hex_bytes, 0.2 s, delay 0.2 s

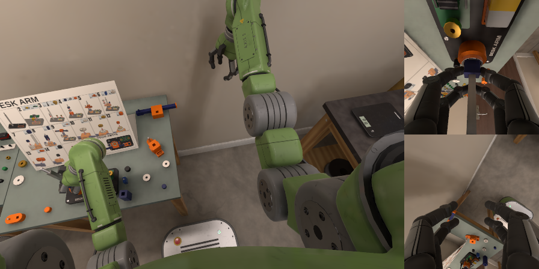R 79 525 582, -12 99 12, 67 17 -72, 49, tips 19 -33 146, 18 32 147, -18 33 147, -18 -34 147. L -487 708 197, -64 76 -13, 20 0 -98, 22, tips 18 19 146, 18 -19 146, -18 -5 142, -18 7 142. Base. Camera 785, 0 87 49, 100 0 0

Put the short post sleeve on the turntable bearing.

7FE7F88048008008009AE8008008008008008008008008008008008007E68007DB800800800CCE7F38118018007F27F58007DD7FD80082D806800800800
